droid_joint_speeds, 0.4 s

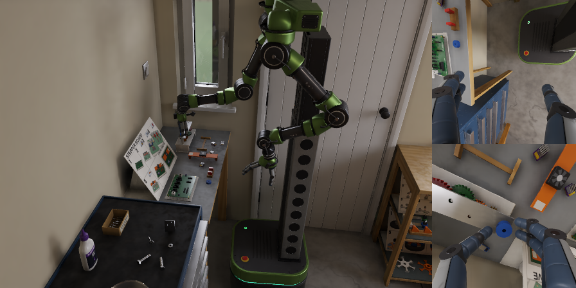R joints -7 14 70 -36 -74 -103, 564 -216 927, -4 5 -100, -45 89 6, 37, tips 0 -28 145, 12 26 146, -12 26 146. L joints -9 -54 120 4 -83 1, 114 201 927, 38 -11 -92, -92 8 -39, 126, tips 0 75 145, 12 -74 147, -12 -74 147. Torso joints 841. Base. Camera 201 1791 2083, 7 -85 -52, -100 -8 0

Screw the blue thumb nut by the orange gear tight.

[0.16, -0.15, 0.17, 0.89, 0.69, -1.86, 0.71, 0.000, 0.000, 0.000, 0.000, 0.000, 0.000, 0.000, 0.000, 0.000, 0.01, 0.00, 0.00, 0.00, 0.00, -0.01, 0.00, 0.000, 0.000, 0.000, 0.000, 0.000, 0.000, 0.000, 0.000, 0.000, 0.000, 0.000, 0.000, 0.000]
